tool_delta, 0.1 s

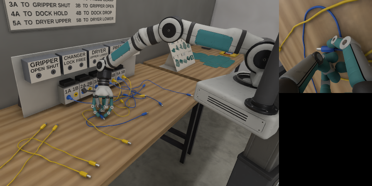R -148 571 859, 2 86 -50, 56 41 72, 33, tips 0 29 99, 17 -6 147, 16 22 108, -11 14 147, 14 5 119. Base. Camera 593, 4 45 89, 100 -9 0

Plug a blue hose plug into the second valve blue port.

R501502505500500500499t500499502i500500500m500500500r500499500l501501498 B500500500
